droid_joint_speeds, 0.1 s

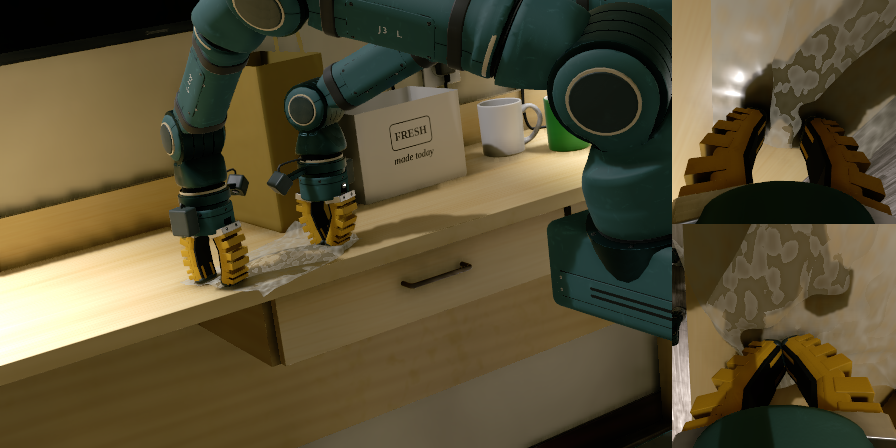R joints -40 90 -28 37 13 64 96, 628 214 12, 3 2 -100, 91 41 4, 0. L joints 32 52 15 77 -40 51 -64, 609 403 14, 0 0 -100, -92 -40 0, 32. Torso joints 21. Camera -754 952 444, 85 -46 -26, -50 -85 -14

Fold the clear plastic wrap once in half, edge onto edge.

[-0.22, -0.21, -0.04, 0.59, 0.12, -0.21, 0.49, 1.00, 0.06, 0.04, 0.13, -0.06, -0.11, 0.03, -0.59, 0.65, 0.000]
